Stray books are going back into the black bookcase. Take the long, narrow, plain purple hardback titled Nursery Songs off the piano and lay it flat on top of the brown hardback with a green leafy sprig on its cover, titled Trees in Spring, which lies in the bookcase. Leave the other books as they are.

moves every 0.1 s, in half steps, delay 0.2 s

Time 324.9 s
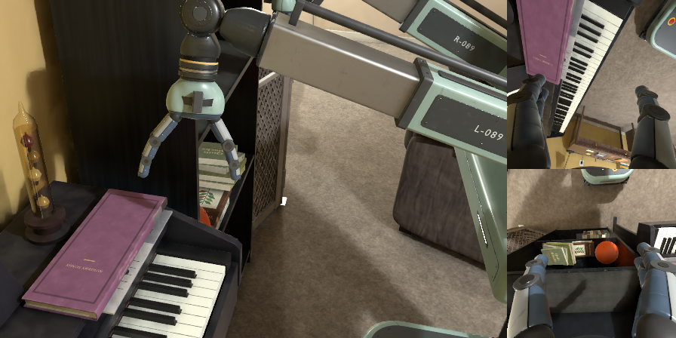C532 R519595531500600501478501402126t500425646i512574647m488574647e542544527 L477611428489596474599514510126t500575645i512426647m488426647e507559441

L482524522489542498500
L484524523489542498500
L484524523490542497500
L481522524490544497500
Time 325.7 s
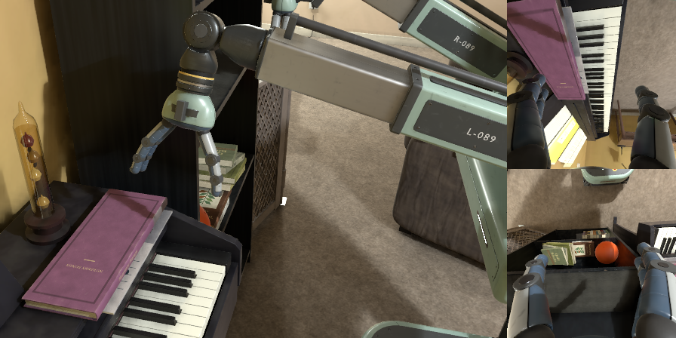C532 R519595531500600501478501402126t500425646i512574647m488574647e542544527 L471620435479593470592508461126t500575645i512426647m488426647e506568449

L484520518492538498500
L488516516492532498500
L493510512496522500500
L496504507
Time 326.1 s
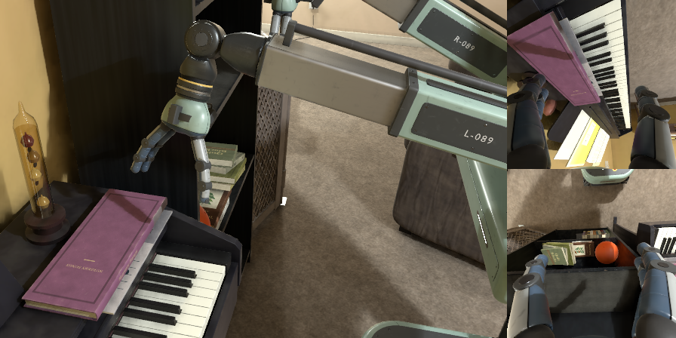C532 R519595531500600501478501402126t500425646i512574647m488574647e542544527 L468624439474592471580504441126t500575645i512426647m488426647e507572452

hold
hold
hold
hold
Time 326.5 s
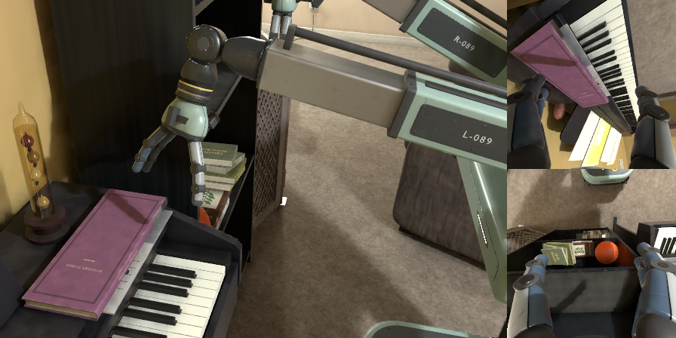C532 R519595531500600501478501402126t500425646i512574647m488574647e542544527 L466625440472592472574502433126t500575645i512426647m488426647e507573453

hold
hold
L501496498
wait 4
Lt500505497i500495497m500495497
Lt500515491i500485492m500485492
Lt500523484i500476486m500476486
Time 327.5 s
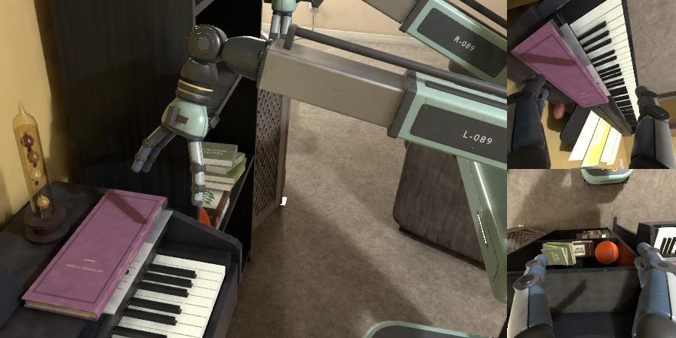C532 R519595531500600501478501402126t500425646i512574647m488574647e542544527 L466625440472592472574502433126t500575645i512426647m488426647e507573452

Lt500522483i500477485m500476485
Li500484488m500484488
hold
Li500497497
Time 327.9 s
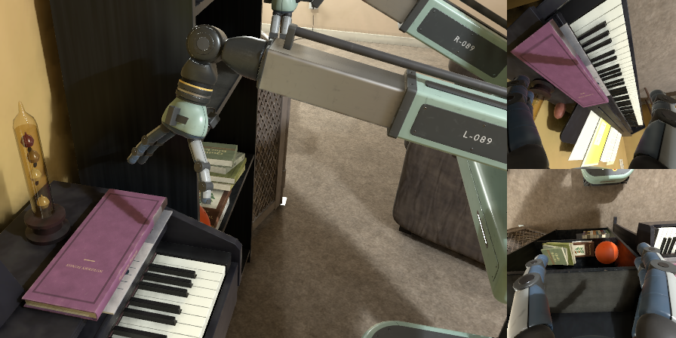C532 R519595531500600501478501402126t500425646i512574647m488574647e542544527 L466625440472592472574502433126t500595632i512405635m488405635e507573452

Lm500499499
Lt500494506i500507506m500507506
Li500516511m500517512
Li500521514m500521514
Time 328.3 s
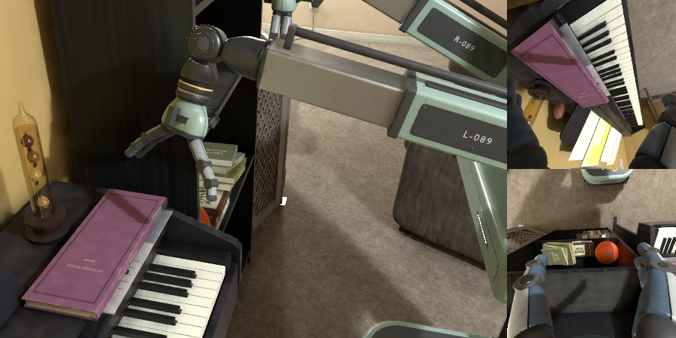C532 R519595531500600501478501402126t500425646i512574647m488574647e542544527 L466625440472592472574502433126t500602626i512398629m488398629e507573452

Li500521511m500522512
Li500517508m500519509
Li500513504m500515505
Li500511503m500511503
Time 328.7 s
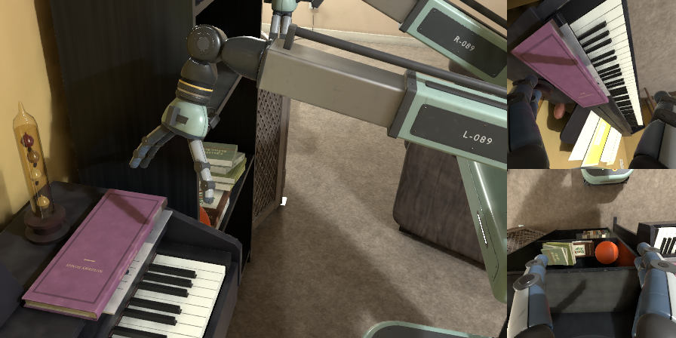C532 R519595531500600501478501402126t500425646i512574647m488574647e542544527 L466625440472592472574502433126t500596632i512420643m488420643e507573452

Li500509501m500509501
Li500509501m500509501
Li500507500m500508500
Lm500508500
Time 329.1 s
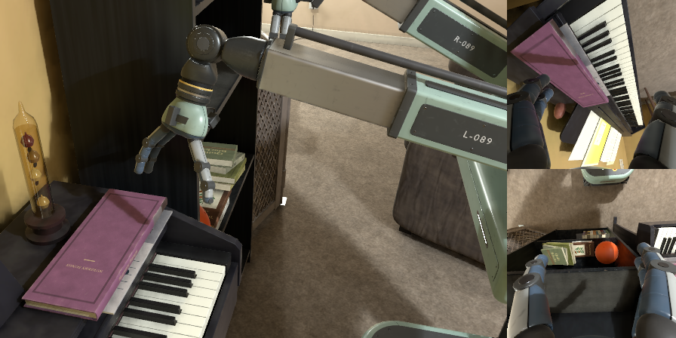C532 R519595531500600501478501402126t500425646i512574647m488574647e542544527 L466625440472592472574502433126t500596632i512434646m488435647e507573452

Lm500508499
Lm500508499
hold
hold
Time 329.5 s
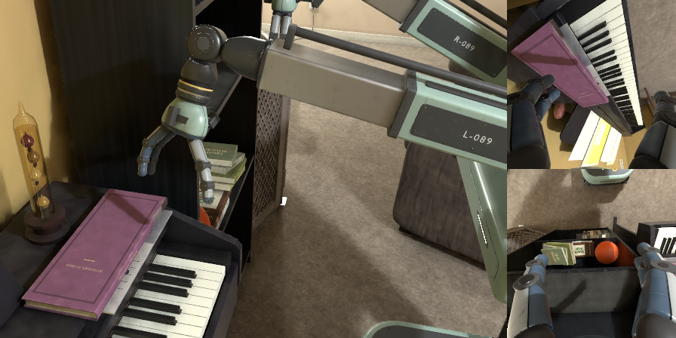C532 R519595531500600501478501402126t500425646i512574647m488574647e542544527 L466625440472592472574502433126t500596632i512439646m488445647e507573452

R505500508500498500500 L497500501
R510504522500496500500 L491502499499500502500
R521510543500492500500 L481508496498498503500
R530518563500488500500 L474512493496496507500
R536522576500486500500 L467514492496496507500
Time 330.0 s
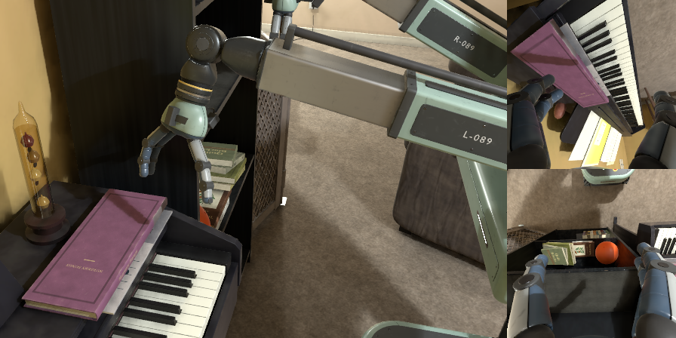C532 R520596532500600501479501402126t500425646i512574647m488574647e543544528 L466625440471592472574502433126t500596632i512439646m488449647e507573453

R538522584500484500500 L466516491495496509500
R539522587500484500500 L464518490497496510500
R539522589500482500500 L465520488497496510500
R539522589501482498500 L467518489498496508500
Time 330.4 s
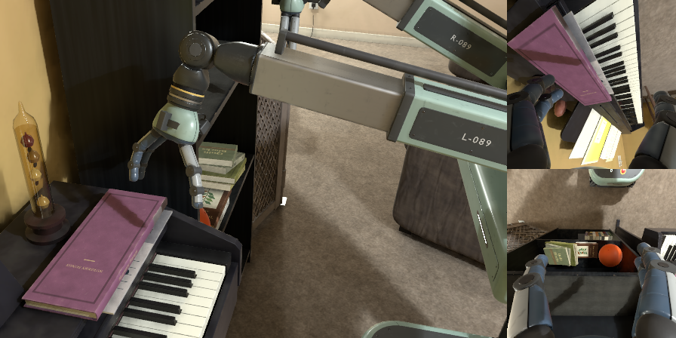C532 R525599543500600501486501401126t500425646i512574647m488574647e547547537 L461627439469590469575504434126t500596632i512439646m488449647e504576453

R539520589503484499500 L466518491498498508500
R541520588503484499500 L466518491497498510500
R542522586502484501500 L467518492497496510500
R542524586500484500500 L467516492497496510500
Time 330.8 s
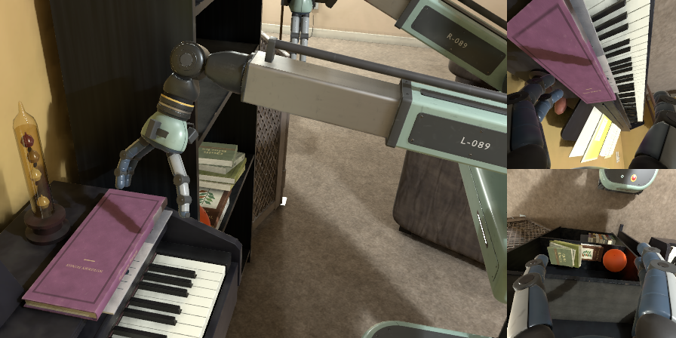C532 R531603558500600500496500400126t500425646i512574647m488574647e553550549 L455631437465588467577506436126t500596632i512439646m488449647e500580453

R542524586500484500500 L469516493496496507500
R540522585501484498500 L468518490496496507500
R539522582501482498500 L467518489495496509500
R538522584501482498500 L465518488497496510500
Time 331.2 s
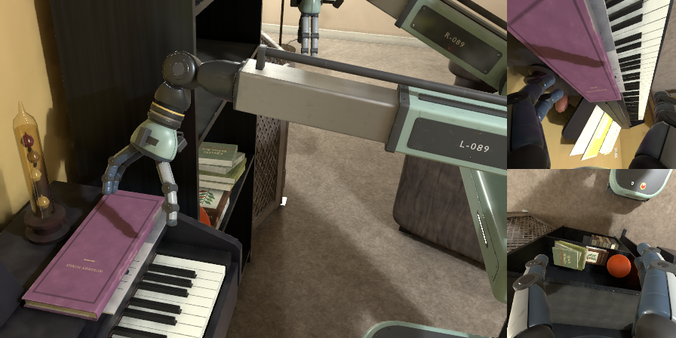C532 R538607572500600501505501400126t500425646i512574647m488574647e558554560 L450634436462585464578509438126t500596632i512439646m488449647e497583453

R535520584500484500500 L462518489497496510500
R536520587502484501500 L463518492498496508500
R537522586502484501500 L464518490497496510500
R539522587503484499500 L466516491497498510500
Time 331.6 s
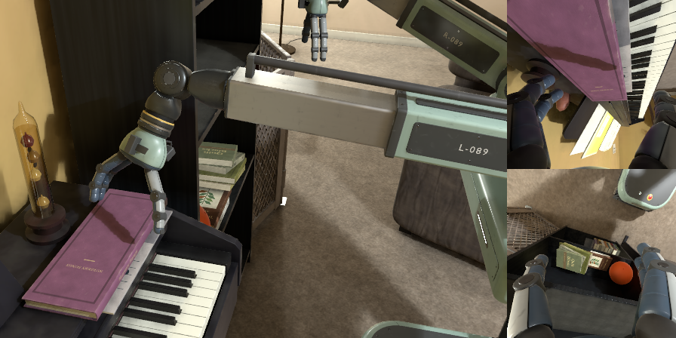C532 R544611586500600501515500401126t500425646i512574647m488574647e563557572 L444637434459583461579511439126t500596632i512439646m488449647e493587453

R539522587501484498500 L467516489497498510500
R535518577500484500500 L468514490498498508500
R527516563500488500500 L475512492499498506500
R519510542502492501500 L485508493
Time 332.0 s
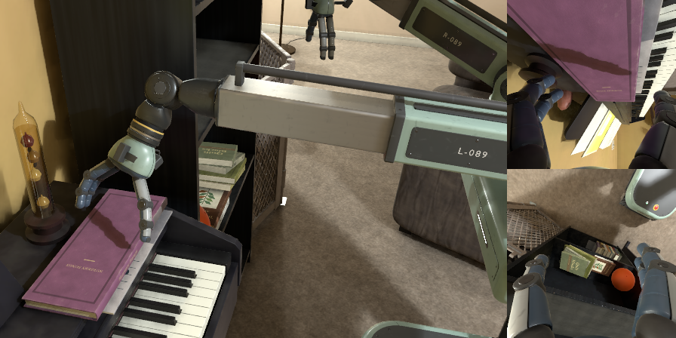C532 R550615600500600501524501403126t500425646i512574647m488574647e568560584 L438640433456580459579513440126t500596632i512439646m488449647e489591453

R510504522 L493502496498498503500
hold
hold
hold
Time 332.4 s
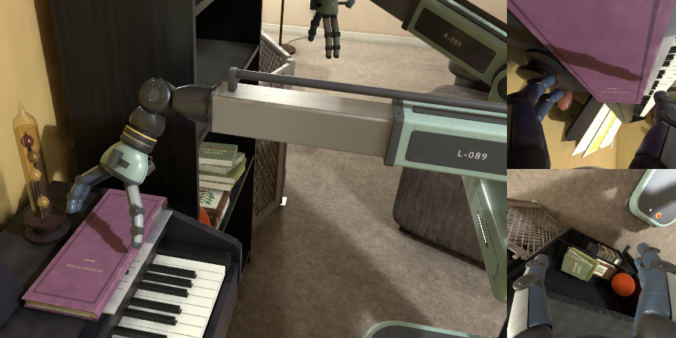C532 R554617609500600501530501405126t500425646i512574647m488574647e571562591 L435642432454578458579515441126t500596632i512439646m488449647e487594453

hold
hold
hold
R501496498
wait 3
Lt500487510m500499500
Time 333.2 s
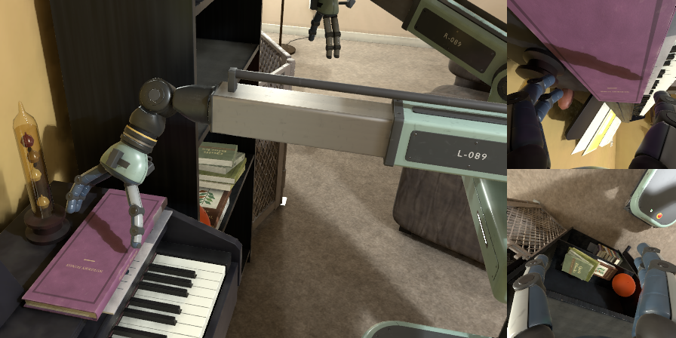C532 R554617609500600502530501405126t500425646i512574647m488574647e571562591 L434641432454578457580515441126t500596632i512439646m488449647e487594453

Lt500496504
Lt500502498
Lt500507494m500499500
hold
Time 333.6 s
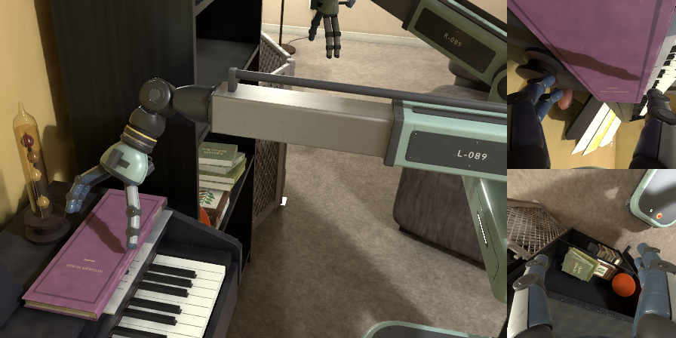C532 R554617609500600501530501405126t500425646i512574647m488574647e571561591 L434641432454578457580515441126t500589638i512439646m488448647e487594453

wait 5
Li500495501m500495500
Li500496501
Li500496501
Li500494500m500498500
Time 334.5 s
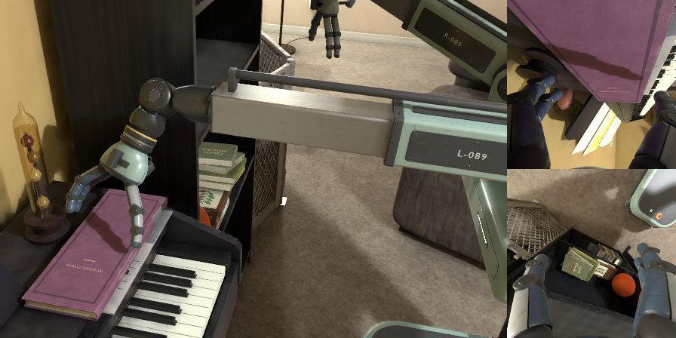C532 R554617609500600501530501405126t500425646i512574647m488574647e571561591 L434641432454578457580515441126t500596632i512438647m488447647e487594453

Li500494500
Li500493499
Li500493499
Li500495499
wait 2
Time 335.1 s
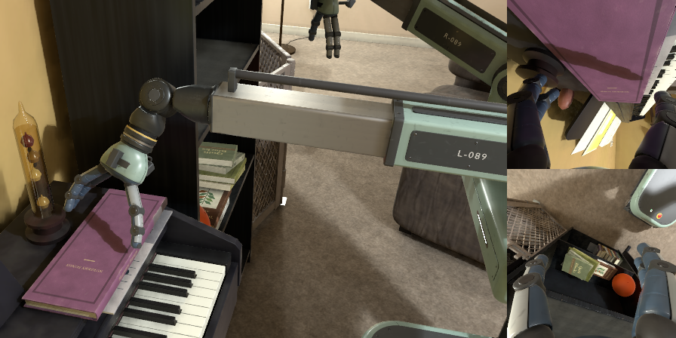C532 R554617609500600501530501405126t500425646i512574647m488574647e571561591 L434641432454578457580515441126t500596632i512425646m488443647e487594453

hold
L502504501
L502508504499502497500
L505516508
L505520510498502496500
L507524511497502498500
L507522511495502497500
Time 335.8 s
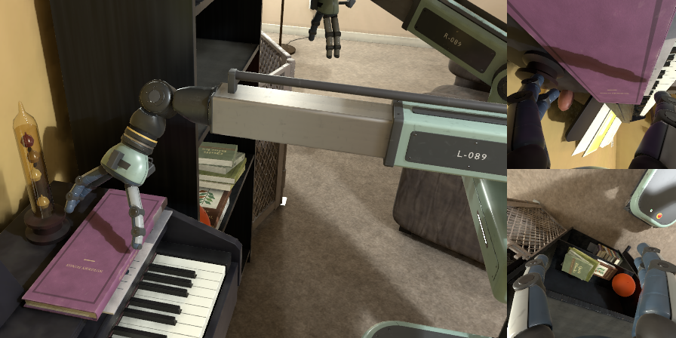C532 R554617609500600501530501405126t500425646i512574647m488574647e571561591 L435643432454578457579514441126t500596632i512424646m488443647e487595454

L508520510
L505516508
hold
L502504501
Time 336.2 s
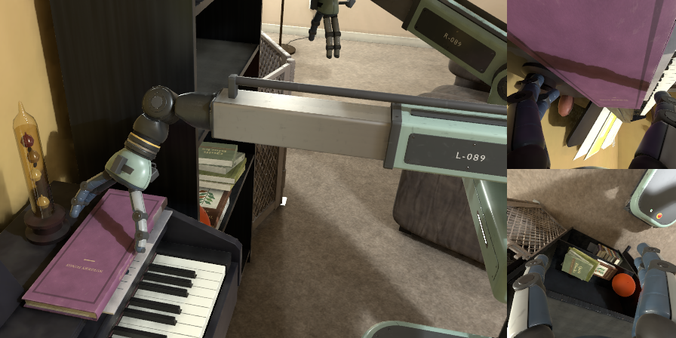C532 R554617609500600501530501405126t500425646i512574647m488574647e571561591 L436647434455578456579512440126t500596632i512424646m488443647e487598456

hold
hold
hold
hold
hold
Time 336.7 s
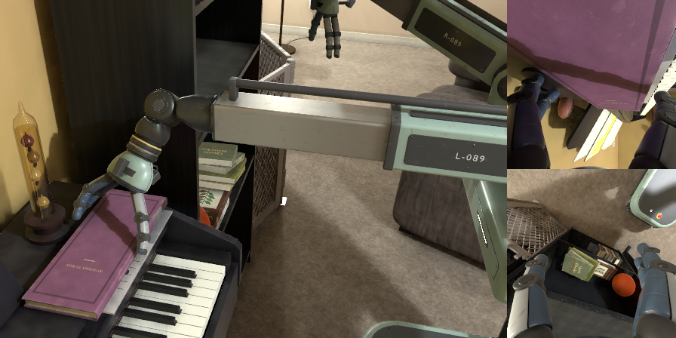C532 R554617609500600501530501405126t500425646i512574647m488574647e571561591 L436648434455578456579511440126t500596632i512424646m488443647e488600456

L500500500
L497502501
L497506501
L499508502
L500510500
L500512500
L499510497500502500500
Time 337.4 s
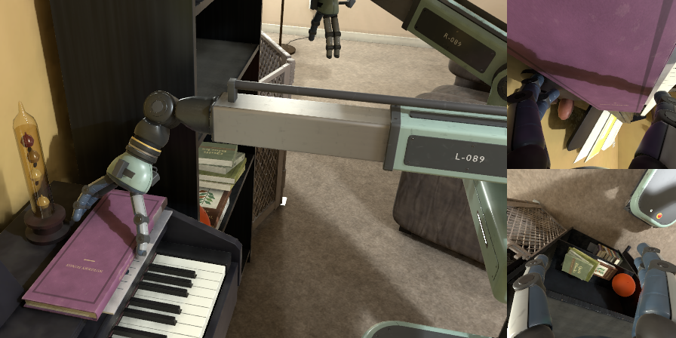C532 R554617609500600501530501405126t500425646i512574647m488574647e571561591 L436649435455578456579512440126t500596632i512424646m488443647e487600457

L499508497
L501506498
hold
L500502500
